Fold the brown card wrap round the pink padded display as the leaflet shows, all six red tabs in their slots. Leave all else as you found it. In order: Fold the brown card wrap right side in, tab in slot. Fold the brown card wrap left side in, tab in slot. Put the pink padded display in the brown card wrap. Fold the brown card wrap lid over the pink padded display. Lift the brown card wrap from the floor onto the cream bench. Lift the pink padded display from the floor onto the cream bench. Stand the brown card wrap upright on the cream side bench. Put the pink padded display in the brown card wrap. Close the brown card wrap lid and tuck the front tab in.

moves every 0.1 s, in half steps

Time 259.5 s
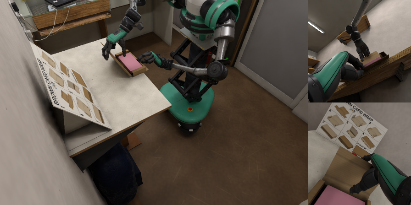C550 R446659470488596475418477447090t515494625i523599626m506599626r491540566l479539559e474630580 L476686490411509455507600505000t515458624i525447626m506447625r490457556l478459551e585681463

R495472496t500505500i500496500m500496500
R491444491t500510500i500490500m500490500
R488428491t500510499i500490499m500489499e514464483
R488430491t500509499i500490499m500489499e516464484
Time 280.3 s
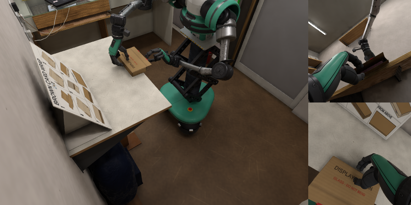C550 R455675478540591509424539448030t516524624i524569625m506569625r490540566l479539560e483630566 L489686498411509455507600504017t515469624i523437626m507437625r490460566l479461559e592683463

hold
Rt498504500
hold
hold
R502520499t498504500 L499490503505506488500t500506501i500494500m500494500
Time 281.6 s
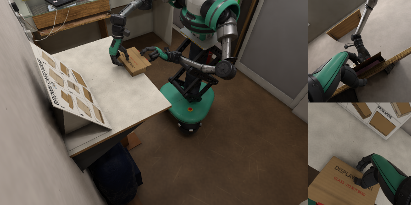C550 R455675478540591509424539448029t515525625i524569625m506569625r490540566l479539560e483629567 L484685496411527464525596510055t515488625i523418626m507418625r490460566l479461559e594677459

L495526496
Rt498504499 L495524496i500501500
L493522495
L490520494
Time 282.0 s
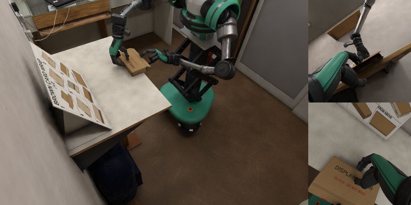C550 R455675478540591509424539448028t515525624i524569625m506569625r490540566l479539560e483630567 L483688496410526464524596510058t515488625i524416626m507414625r490460566l479461559e594678460

L489518492i500503500m499505500
R497520499499500503500t499503500 L490514494m499506500
Lm499508500
Li500499500m499508499
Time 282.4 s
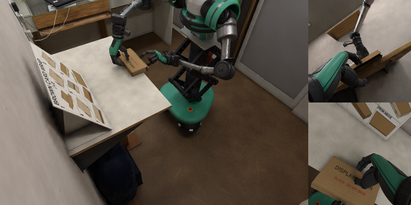C550 R455675478540591509424538448029t515525624i524569625m506569625r490540566l479539560e483630567 L482690495410526464524597509057t515488625i524419626m506414626r490460566l479461559e593679460

Li500499500m500509499
Lm500510499
R499518498 L495508496m500510499
R502512499 L492508493m500510499
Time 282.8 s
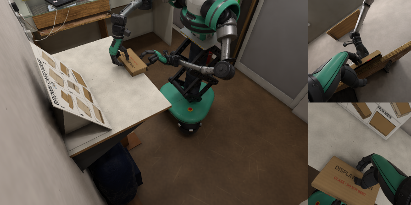C550 R455674478540591509424538448028t515525624i524569625m506569625r490540566l479539560e483630567 L482690495410526464525596509055t515488625i524418626m506418625r490460566l479461559e593679460

R504504498 L489508492
R502498499 L489504492
R499496498t500501501 L492498493
R499496498t500499501 L492496493
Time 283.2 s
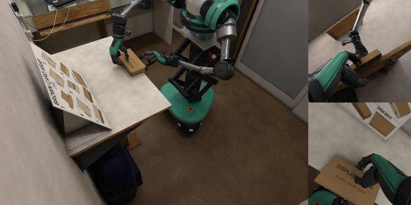C550 R456674478539592509424538448026t514528624i524569625m506569625r490540566l479539560e482629567 L481690494411527464525596510052t515488625i524418626m506424624r490460566l479461559e593679460

Rt501498501 L493494495m499500501
Rt501498500i500499500m500499500 L493494495m500497501
L491496496m500495502
Rt501498499i500497500 Lm500493502
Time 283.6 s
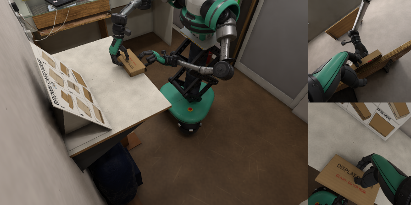C550 R455673478539592509423537448030t515526625i524571625m506571626r490540566l479539560e482629568 L479689494411527464525596510051t515488625i524418626m506426624r490460566l479461559e592678460

R503500501500498500500m500497500 L496500497m500491502
Ri500496500 Lm500490502e494496497
Ri500495499m500495499 L496500497m500490502
Lm500490502
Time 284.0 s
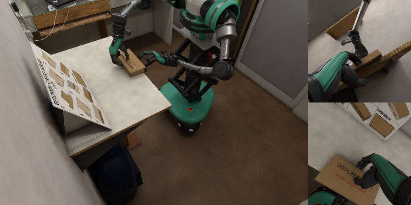C550 R455673478538592509424537447031t515525624i524571626m506571626r490540566l479539560e482629568 L479689493411527464525596510053t515488625i524418626m506421624r490460566l479461559e591678460

Ri499494499 Lm500491502
Ri499494499m500494498 L496496497m500491502
L496494497
Ri499493499 L494492497m500492502
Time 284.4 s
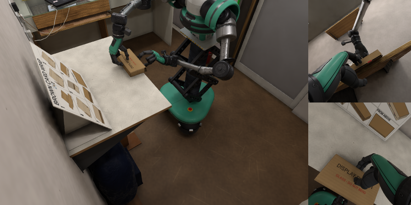C550 R455673478538592509424537447029t515525624i524570626m507569625r490540566l479539560e482629568 L479689493411527464525596510055t515488625i524418626m506418625r490460566l479461559e592678459

L493494495m501492502
Rm500495499 L492496493
L492498493
L493498495m500495501
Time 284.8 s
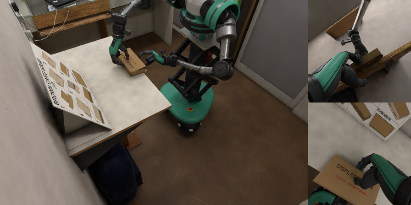C550 R455673478538592509424537447029t515524624i524568626m507568625r490540566l479539560e482629568 L478689493411527464525596510056t515488625i524418626m507416626r490460566l479461559e591677459

Rt500501501 L493500495m500496501
hold
Lm499497501
L495498498m499497501
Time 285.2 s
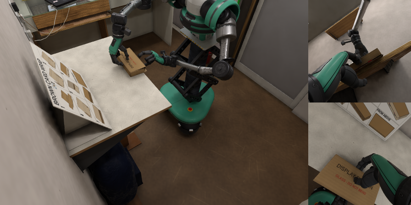C550 R455673478538592509424537447028t515525625i524569626m507569626r490540566l479539560e482629568 L478689492411527464525596510056t515488625i524418626m507416626r490460566l479461559e591678459

Rm499496499 Lm499498501
R505502502t499500500
R505504502 L496502497
R505508502i499494498m500496498 L496504497m500497501
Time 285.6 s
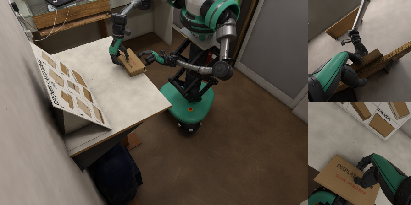C550 R455674478538592509424537447028t515526625i524569626m506569626r490540566l479539560e482629568 L478689493411527464525596510055t515488625i524418626m506417626r490460566l479461559e591678460

R504508500 L499506498
R504506500t499499499 L500504500
R505506502i500495499 L503504501
L503502501m500498500
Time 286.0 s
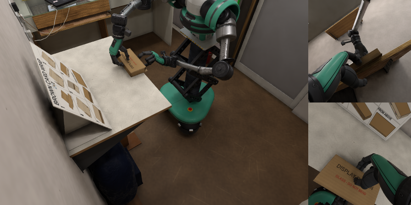C550 R455674478539592509424537447028t515524624i523567625m506567624r490540566l479539560e482630568 L479690493411527464525596510056t515488625i524418626m506417626r490460566l479461559e591678460

Rt500501500 L504500503
Rt500503500i500499500m500499500r500500499 L504500503m500499500
Rt501508499i500499500m500499500r500500497l500500497 L506500503
L506500503
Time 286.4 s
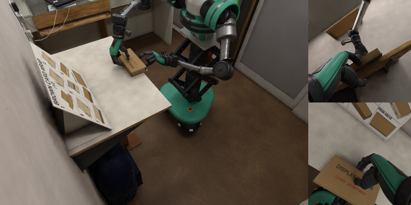C550 R456674478539592509424537447028t515523624i524567625m506567625r490540564l479539558e482630568 L480690493411527464525596510056t515488625i524418626m506416626r490460566l479461559e592678460

Rt501507499r500500497 L505500504m500502500
Rt500505499i500499500m500499500r500500497l501500498 L504500503
Rt500504499r500501498l500501498
Rm500499500
